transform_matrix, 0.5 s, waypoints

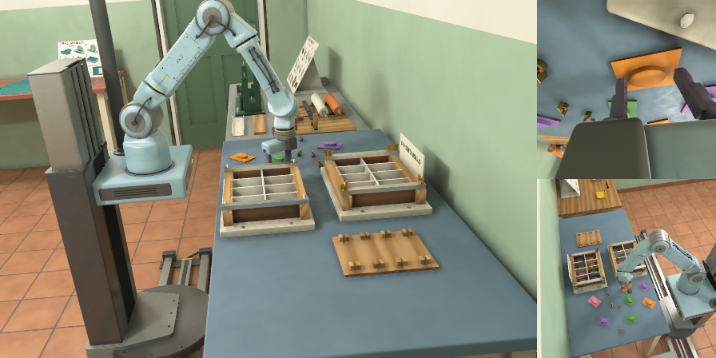R 514 -92 27, 0 0 -100, -88 -47 -1, 58. Base. Camera 404 -1569 603, 3 92 -39, 100 -6 -7
matrix: 0.469 -0.883 0.005 0.514 -0.883 -0.469 0.003 -0.092 -0.001 -0.006 -1.000 0.027; gripper: 0.058
base: 0.000 0.000 0.000

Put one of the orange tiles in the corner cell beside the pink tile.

matrix: 0.468 -0.883 0.003 0.512 -0.883 -0.468 0.000 -0.093 0.002 -0.003 -1.000 0.020
